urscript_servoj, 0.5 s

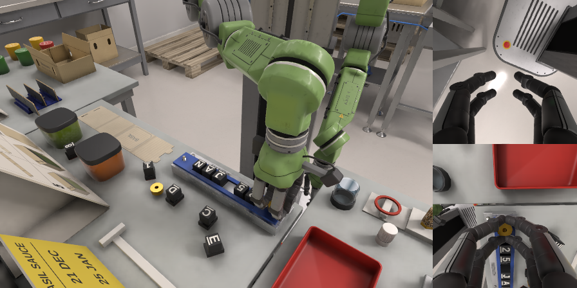R joints -40 7 67 25 43 -123 97, 466 122 902, 0 0 -100, 97 -25 0, 0, tips 19 -5 145, 18 6 146, -18 3 145, -18 -3 145. L joints -4 -51 25 78 16 -61 42, 127 195 577, 0 0 -100, -93 -36 0, 30, tips 18 23 147, 18 -23 146, -18 -23 146, -18 23 146. Torso joints 732. Base. Camera 802 169 1317, -70 -34 -64, -41 91 -3
servoj([-0.6902, 0.1260, 1.1683, 0.4403, 0.7484, -2.1504, 1.6859]) # right
rq_move(255) # right
set_thumb([0.019, -0.005, 0.145]) # right
set_index([0.018, 0.006, 0.146]) # right
set_middle([-0.018, 0.003, 0.145]) # right
set_ring([-0.018, -0.003, 0.145]) # right
servoj([-0.0713, -0.8867, 0.4284, 1.3655, 0.2855, -1.0597, 0.7292]) # left
rq_move(194) # left
set_thumb([0.018, 0.023, 0.147]) # left
set_index([0.018, -0.023, 0.146]) # left
set_middle([-0.018, -0.023, 0.146]) # left
set_ring([-0.018, 0.023, 0.146]) # left
set_torso([0.732])
set_base([0.000, 0.000, 0.0000])

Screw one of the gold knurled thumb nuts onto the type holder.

servoj([-0.6909, 0.1138, 1.2903, 0.2652, 0.6895, -2.0495, 2.6903]) # right
rq_move(254) # right
set_thumb([0.018, 0.006, 0.140]) # right
set_index([0.018, -0.011, 0.136]) # right
set_middle([-0.018, -0.013, 0.137]) # right
set_ring([-0.018, 0.012, 0.137]) # right
servoj([-0.0719, -0.8850, 0.4274, 1.3635, 0.2850, -1.0580, 0.7293]) # left
rq_move(193) # left
set_index([0.018, -0.023, 0.147]) # left
set_middle([-0.018, -0.023, 0.147]) # left
set_ring([-0.018, 0.023, 0.147]) # left
set_base([0.000, 0.000, 0.0001])
